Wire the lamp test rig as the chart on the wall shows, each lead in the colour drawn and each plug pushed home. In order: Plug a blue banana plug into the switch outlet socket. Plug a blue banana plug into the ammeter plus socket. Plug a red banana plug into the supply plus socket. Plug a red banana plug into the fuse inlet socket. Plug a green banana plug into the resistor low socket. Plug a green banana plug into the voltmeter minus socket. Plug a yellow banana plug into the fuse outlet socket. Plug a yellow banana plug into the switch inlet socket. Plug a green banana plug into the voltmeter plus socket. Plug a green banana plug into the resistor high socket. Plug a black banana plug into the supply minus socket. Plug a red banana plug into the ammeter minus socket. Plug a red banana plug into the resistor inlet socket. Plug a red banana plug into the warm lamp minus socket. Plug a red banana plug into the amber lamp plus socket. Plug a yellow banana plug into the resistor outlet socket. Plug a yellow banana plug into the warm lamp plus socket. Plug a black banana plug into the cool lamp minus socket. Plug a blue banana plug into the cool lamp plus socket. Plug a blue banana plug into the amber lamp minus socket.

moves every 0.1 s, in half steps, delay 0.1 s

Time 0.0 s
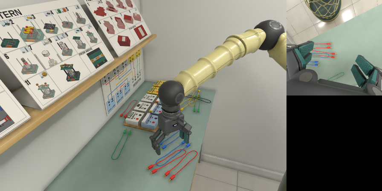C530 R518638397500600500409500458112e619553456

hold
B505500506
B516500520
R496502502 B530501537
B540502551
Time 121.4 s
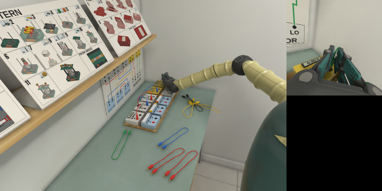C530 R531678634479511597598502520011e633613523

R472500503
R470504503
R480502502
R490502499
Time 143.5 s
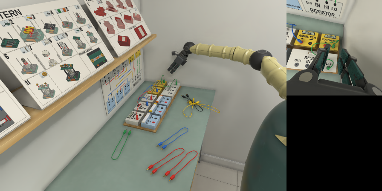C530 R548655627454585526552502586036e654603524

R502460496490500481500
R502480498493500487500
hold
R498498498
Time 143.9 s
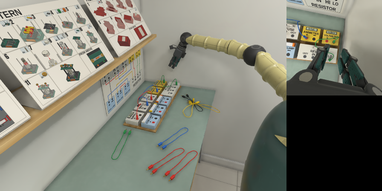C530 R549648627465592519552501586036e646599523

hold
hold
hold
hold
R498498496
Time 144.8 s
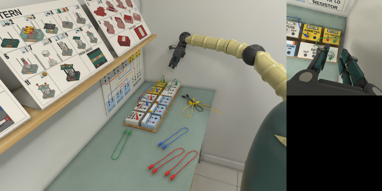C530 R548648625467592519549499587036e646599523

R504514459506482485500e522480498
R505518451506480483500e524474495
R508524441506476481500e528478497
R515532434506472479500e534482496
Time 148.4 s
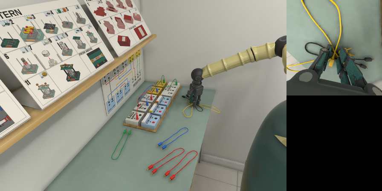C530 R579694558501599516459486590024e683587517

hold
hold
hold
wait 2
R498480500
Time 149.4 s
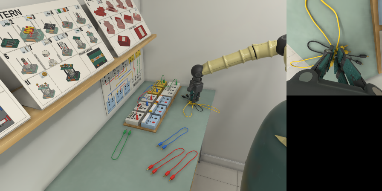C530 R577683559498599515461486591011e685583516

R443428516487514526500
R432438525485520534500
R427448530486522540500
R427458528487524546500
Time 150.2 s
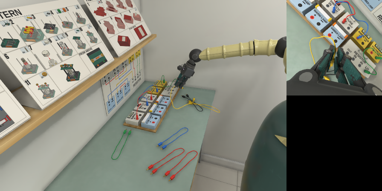C530 R550662568452588503494493600011e685589518

R434484525497522551500
R434490521501522550500
R435496517503522550500
R437502515505522550500
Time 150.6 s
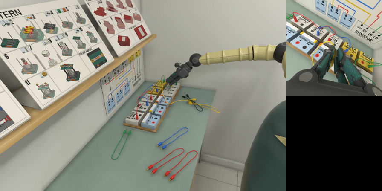C530 R533658575423562514515497599011e685599519

R437506513507522548500
R442510506508518541500
R452512501510514533500e418430503
R458516502509514529500e416446503
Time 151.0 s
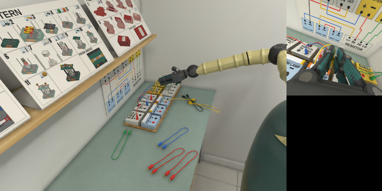C530 R521659577411536527528500596011e678597521

R457532509509516527500e406482508
R453552511508514523500e413518511
R464564506508508515500
R482560500505504510500
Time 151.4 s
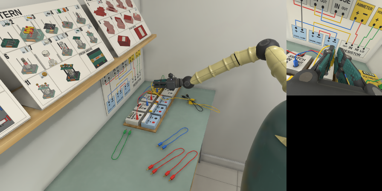C530 R510668579409515538538500592011e657595523

R496546496
R498532498
R498518498
hold
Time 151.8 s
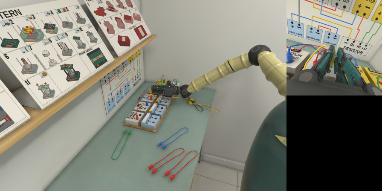C530 R509677579409511539539500592011e654600524

hold
hold
hold
hold
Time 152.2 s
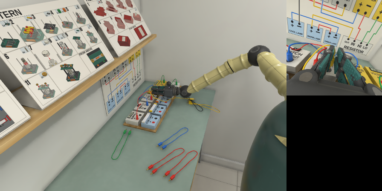C530 R509677579409511539539500592011e654600524

hold
hold
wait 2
R500500496
R501500494
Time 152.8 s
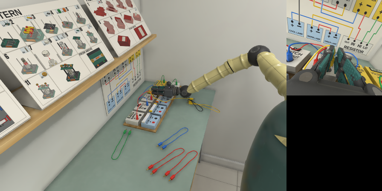C530 R509677579409511539539500592011e654600524

R502500496
R502502496
hold
R500502498
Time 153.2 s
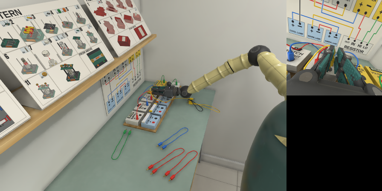C530 R509678578409511539539500592011e654600524

R500504500
hold
R500506498
R500508496
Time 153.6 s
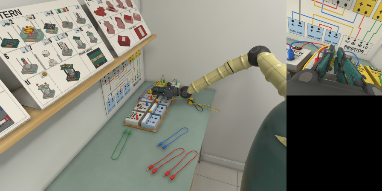C530 R509678578409511539539500592011e654601524

R502510496
R502514496
R502514498
R502514498498500498500
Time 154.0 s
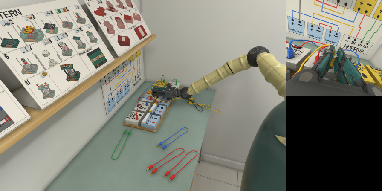C530 R509680578409510539540499592011e653602524

R502518496
R498502500500500500500
R500500498498500498500
hold
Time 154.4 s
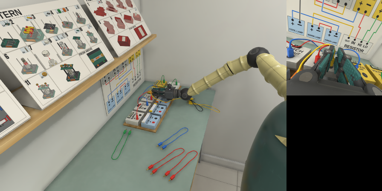C530 R510680578409509540540500592011e653603524

hold
hold
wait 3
R500500498498500496500
hold
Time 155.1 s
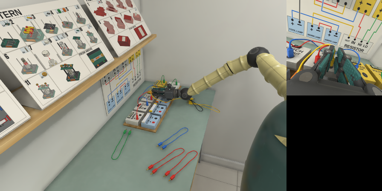C530 R510680578409511540540500592011e653602524

R500504498
R500506498
R500508500
R500512500
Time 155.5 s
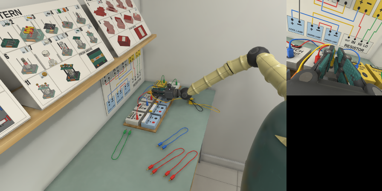C530 R510680578409511540540500592011e653602524

R500514500
R500518500500500498500
R500520500
R500518500
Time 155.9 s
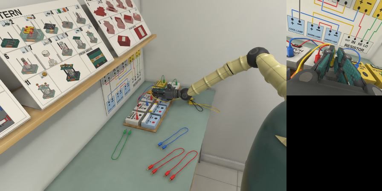C530 R510681578409510540540500592011e653603524

R500518498
R500520498
hold
R498502502500500500500
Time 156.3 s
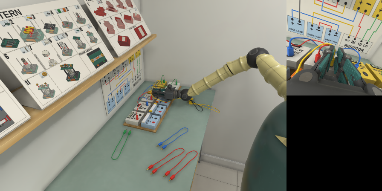C530 R510681578409509540540500592011e653604524

R498502500498500498500
hold
hold
hold
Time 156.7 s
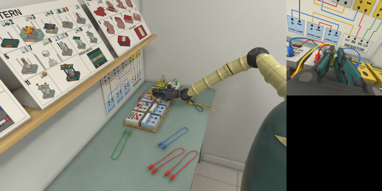C530 R510681578409510540540500592011e653603524

hold
R500500500500500500500
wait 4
R498500500500500500514
R498500500500500500511
hold
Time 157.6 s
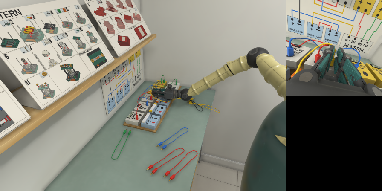C530 R510681578409509540540500592015e653604524

hold
R502498498500500498500
R504500496
R513496493500500498500
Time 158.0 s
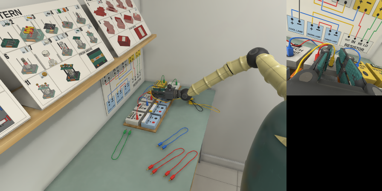C530 R510682578409510540540500592022e653603524

R527492487
R542480479498498496500
R554470474497498492500
R552458474494500485508
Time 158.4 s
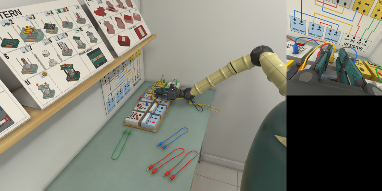C530 R516680576409512540540500592022e659600523

R540444480492500479500e550424479
R527434485489500475514e533412474
R515434490487498471500
R508440495487498471500
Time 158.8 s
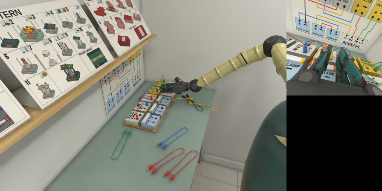C530 R526667571412530538540500592025e670579518

R502454498490500477500
R500472500494500485500
R500488502
hold
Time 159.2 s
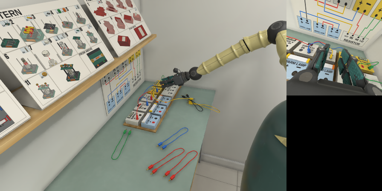C530 R527658571417544535539500592036e666566513

hold
hold
hold
hold
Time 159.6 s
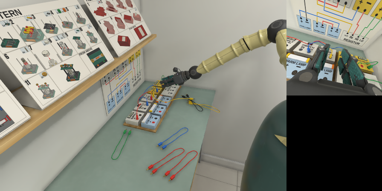C530 R527658571418544535539500592036e666565513

R500502500498500498500
R504508500498500496500
R508516501495500492500
R514528503491500487500
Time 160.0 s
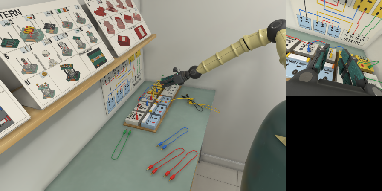C530 R527659571418546535539500592036e666565513

R522538502486498481500
R532546503483498476500
R543554506483500472500
R551556507481502468500e486494497
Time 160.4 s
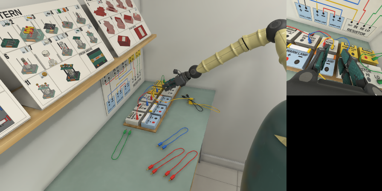C530 R533669572426562528539505592036e664564513

R559556506478504464500e488498499
R571556507478506462500e488496499
R579552508478508460500e486494499
R583544507477510458500e486496499
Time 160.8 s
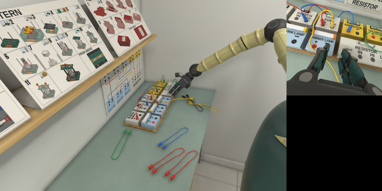C530 R548682574447583518544508590036e662564513

R587536507479512458500e484496498
R587528507482512460500e484496498
R583518505484512463500e486496499
R577512504486510465500e486496499
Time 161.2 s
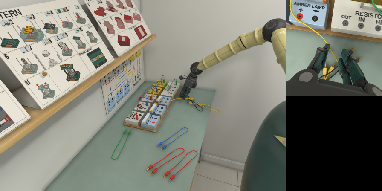C530 R565689575471595509552508585036e660564512

R567504503489510469500e486496499
R553500502491510475500e488498499
R540498502494508479500e490498499
R528500501497506486500
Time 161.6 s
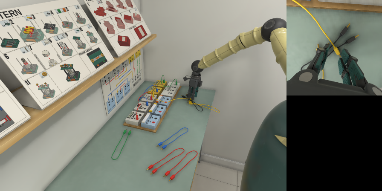C530 R581691576495600501561502579036e658563512

R512500501497502492500
R502498500
hold
hold
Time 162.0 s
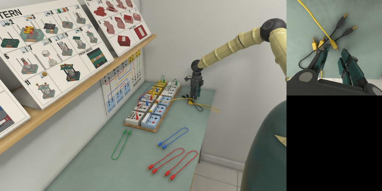C530 R583691577500600500562500579036e658563512

R492498499502496502500
R486500499502490502497
R484500500502480502500
R484500500502472502494
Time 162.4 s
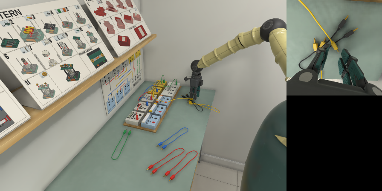C530 R582691577499600500559500581036e657564513

R486500499502464504500
R484500500503458506497
R486500499501454506500
R484500502501454506497
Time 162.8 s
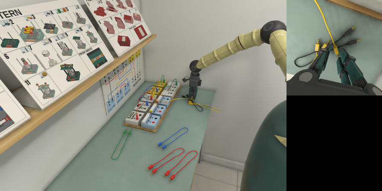C530 R579691577497600502536500593027e660567514

R484500504501454506500
R484500502501456506500e511520507
R484498500501462506500
R484498500500468504500
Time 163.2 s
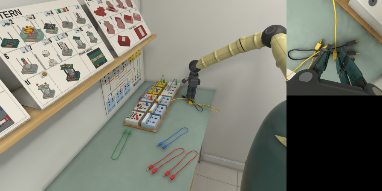C530 R575691577492600500501500600024e663572516

R484498500500478504500
R484500502500486502503
R488506501
R494512499500498500496
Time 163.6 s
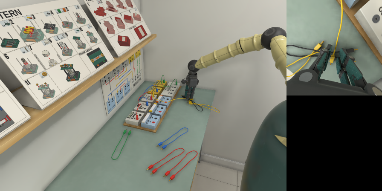C530 R572691578490599498482500598027e663576517

R498512498
R500510498
R500508498
R500506498500502500478
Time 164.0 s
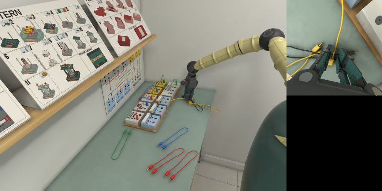C530 R571694578490599498482500598022e662577518

hold
hold
hold
hold
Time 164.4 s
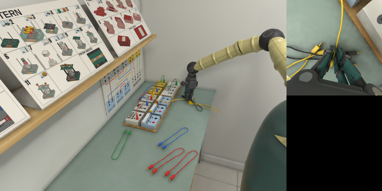C530 R571695578490599498482500598011e662577518

hold
hold
hold
R500482500
R498462498
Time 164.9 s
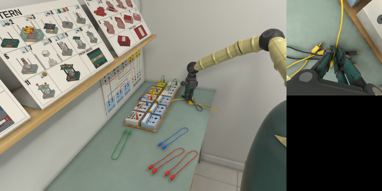C530 R571695578490599498482500598011e662577518

R491434495500500504500
R481414490499502510500
R456404481496506519500e527470485
R431408473495508529500e523476488
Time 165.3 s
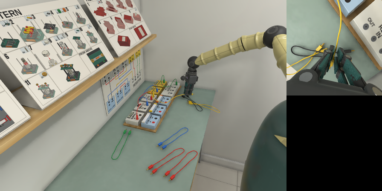C530 R568679576484599498484499599011e667571515

R414424467494510537500e528496495
R406440464495514545500
R405454462497514549500
R407464460497514549500
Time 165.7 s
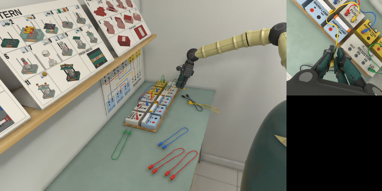C530 R551664570461592497492500600011e671570514

R405474456497514551500
R403484454499514550500e509536511
R405490454501514550500
R406496452503516550500
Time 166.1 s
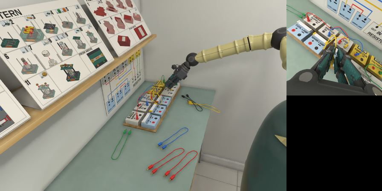C530 R531658561431572501502500600011e675576516

R408502451505516550500
R411510453507514550500
R413520453507514548500e456570525
R419530452507514546500e448584526
